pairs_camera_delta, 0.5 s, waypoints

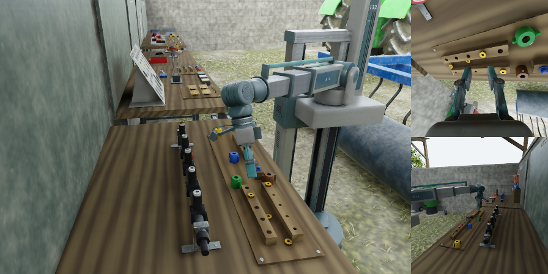R 136 99 856, 19 97 12, 14 -14 98, 34. Camera 568, -1 -91 -41

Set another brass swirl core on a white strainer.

position x=+48 y=+90 z=-47 rotation rx=+14.8 ry=-18.9 rz=+5.2 grip=+1
